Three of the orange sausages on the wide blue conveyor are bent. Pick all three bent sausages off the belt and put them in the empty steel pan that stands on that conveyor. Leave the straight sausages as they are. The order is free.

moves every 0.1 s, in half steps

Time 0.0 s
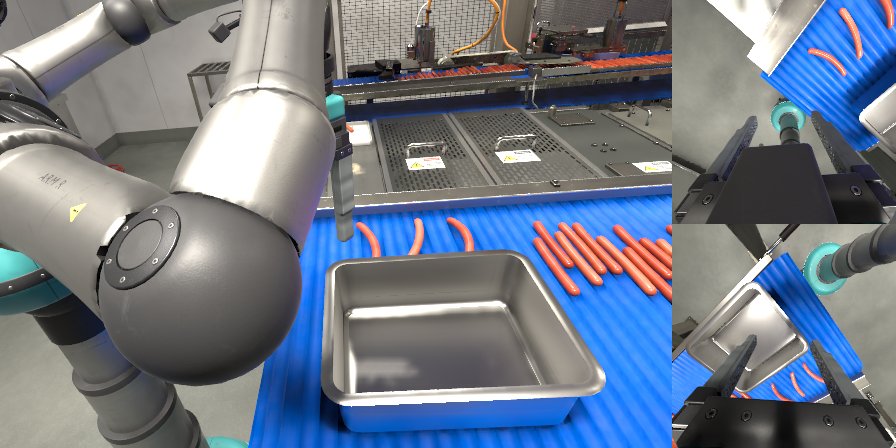C532 R487558346500600500429500571080e480527285 L463554437500600500571500429080e399506452

hold
R500504500e500504500 L500504500
R500516500e500516500 L500516500e500516500
R500530500e500532500 L500530500e500530500
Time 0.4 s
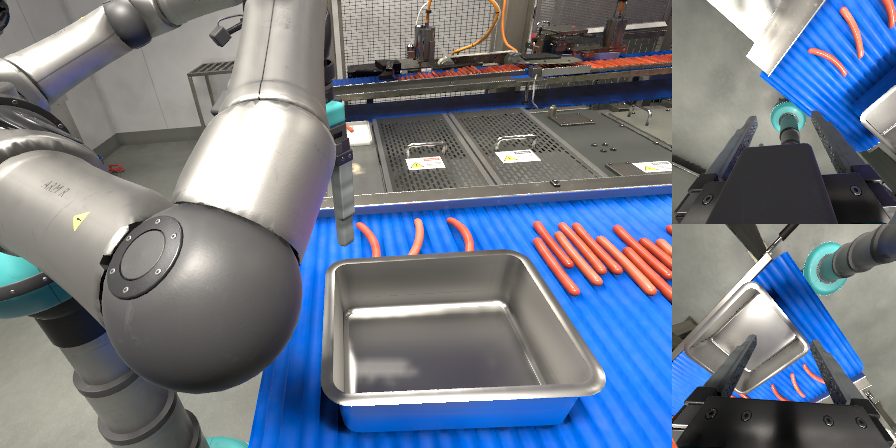C532 R487561346500600500429500571080e480528285 L463556437500600500571500429080e399508452

R500544500e496534496 L500544500e500542502
R500552500e491528491 L500550500e500546502
R500548500e493528491 L500548500e500544502
R500540498e496534498 L500542500e500540500
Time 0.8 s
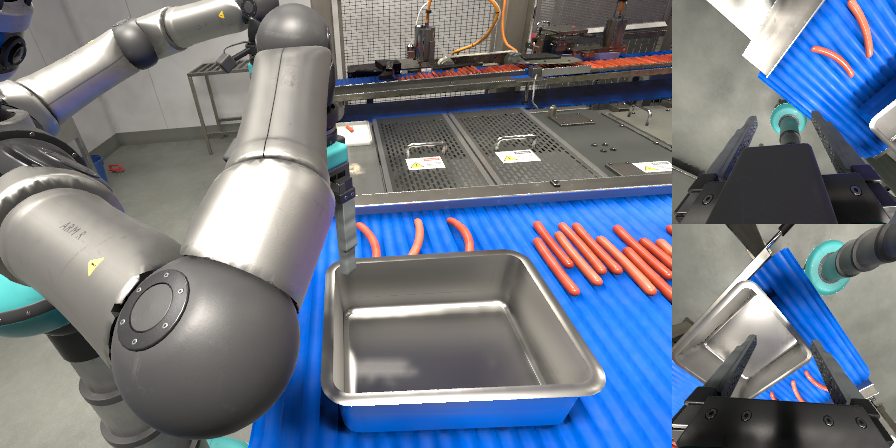C532 R487571346500600500429500571080e479535284 L463567437500600500571500429080e399517452

R500538500e500542500 L500538500e500538500
R500540500e500542500 L500538500e500540500
R500540500e500542500 L500540500e500542500
R500540500e502542500 L500540500e500540500
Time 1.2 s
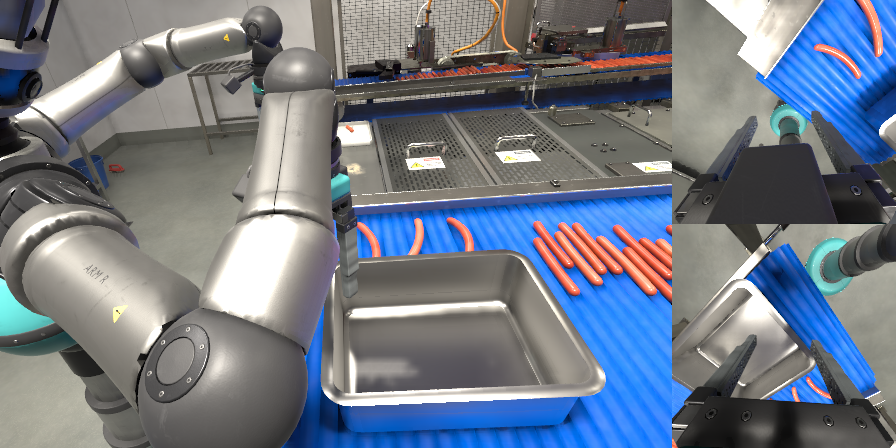C532 R487580346500600500429500571080e479544284 L463575437500600500571500429080e398526452

R500540500e502542502 L500540500e500540500
R500534500e505550507 L500534500e500536498
R500520500e509548511 L500520500e500526496
hold
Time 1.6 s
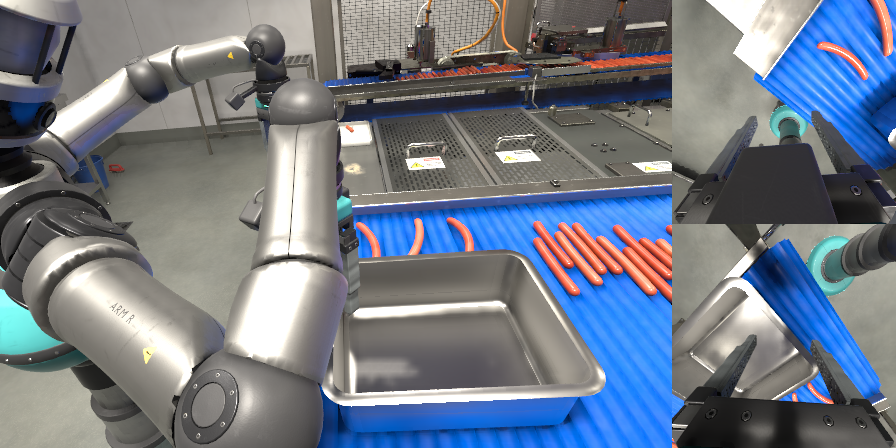C532 R487586346500600500429500571080e480554285 L463581437500600500571500429080e399534452

hold
hold
hold
hold
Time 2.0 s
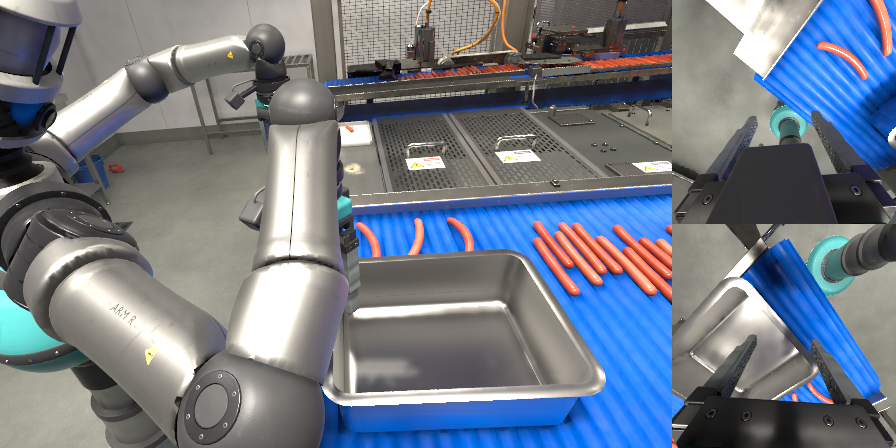C532 R487586346500600500429500571080e480555285 L463581437500600500571500429080e399534452

R500500504500502500460
R501500508500506500500e511512513
R505502516500510500500e513506515 Le500498500
R506502521500514500500e514500519 Le500502500
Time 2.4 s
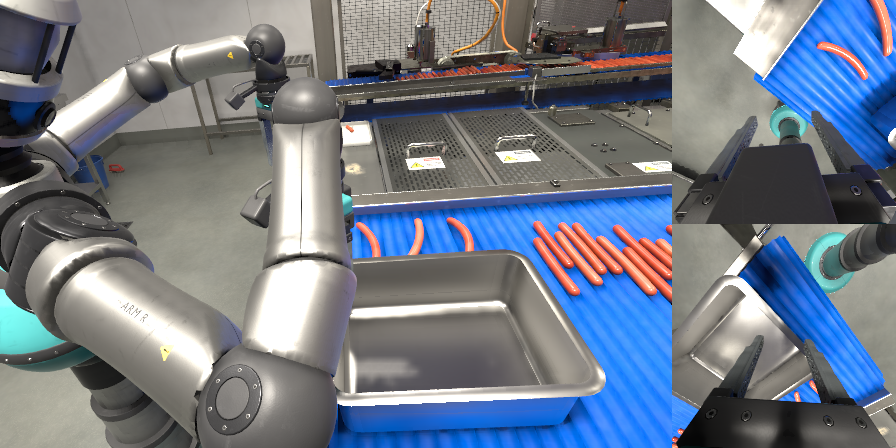C532 R487586349500600500433500574055e482556288 L463581437500600500571500429080e398533452

R508500527500520500500e520502526
R509500533500524500500e523502534 Le500498500
R510500541500528500500e524498540 Le500498498
R512498547500534500500e528498545
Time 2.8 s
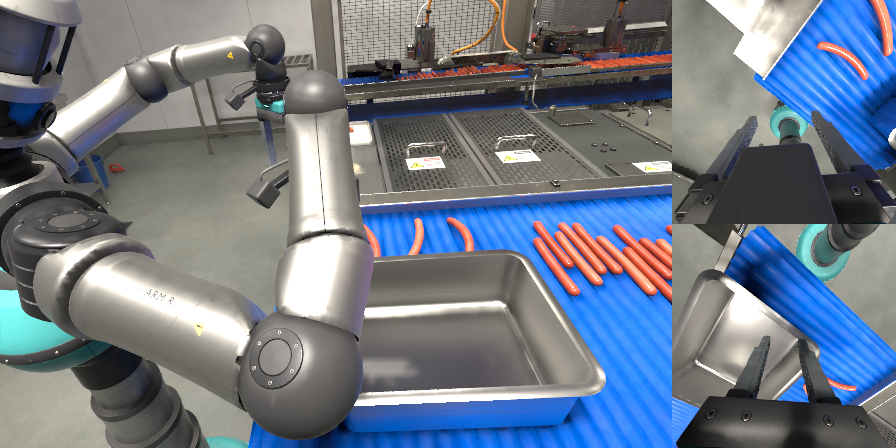C532 R490586356500600500449500586040e486556295 L463581437500600500571500429080e398533452

R513500551500536500500e526498549
R515504556500536500500e523498550 Le500498500
R517504556500538498500e521498550
R515502556500538498500e516490548 Le502508500
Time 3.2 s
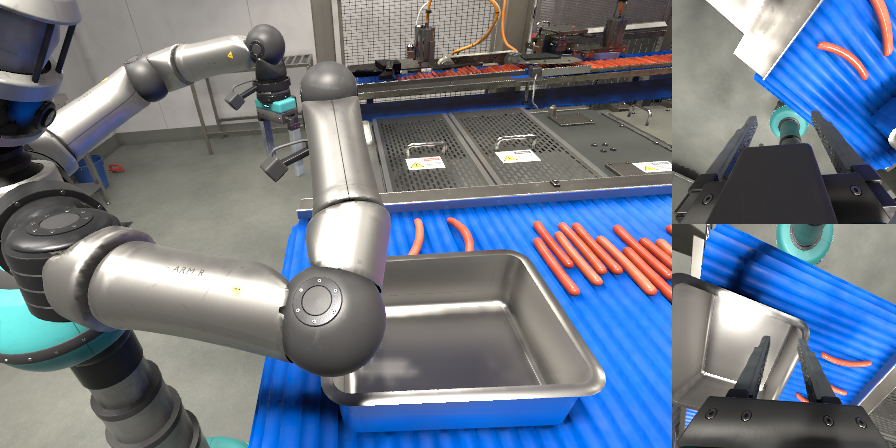C532 R493586368500600499475501597040e492556306 L463581437500600500571500429080e398533452

R513502555502538500500e512480543
R515500556502538500500e510478541
R515500556500536500500e508472541
R515500554500536500500e506472543
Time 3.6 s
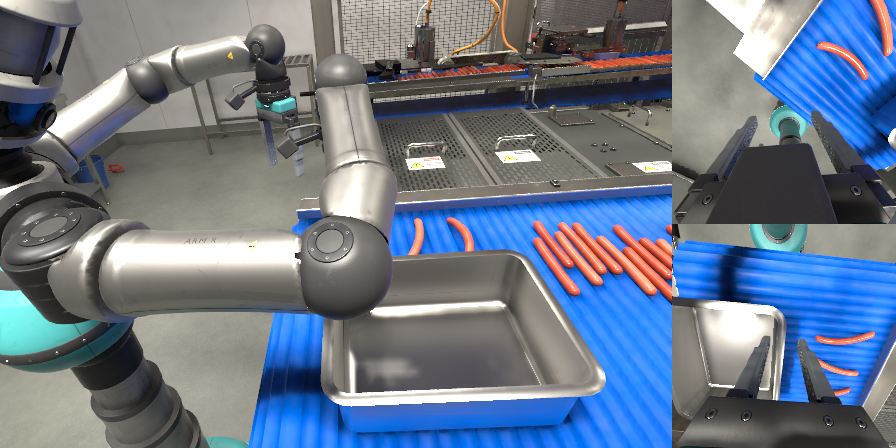C532 R496587380500600499503501600040e494551316 L463581437500600500571500429080e399534452

R515500554502538498500e504472541
R515502554502538498500e504478547
R515502554500538500500e503488551
R515504554500538500500e501492550
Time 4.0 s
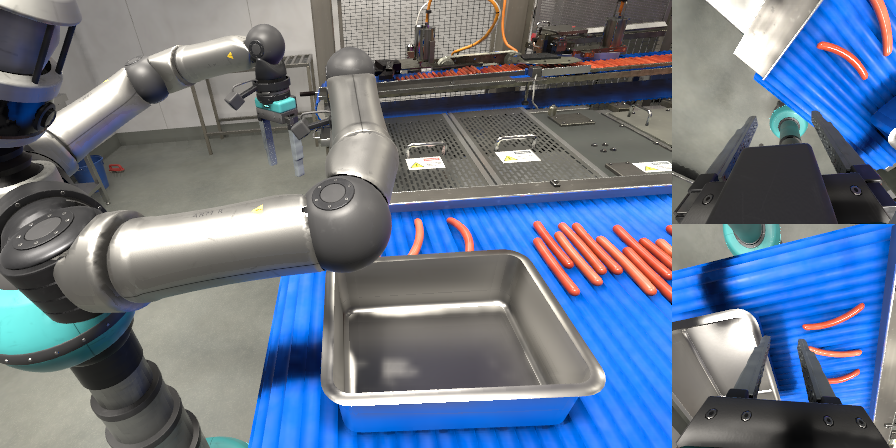C532 R500587392500600499532501595040e495546327 L463581437500600500571500429080e399534452

R515502554500536498500
R515500554500536498500
R513502555502538500500
R513508555502538500500
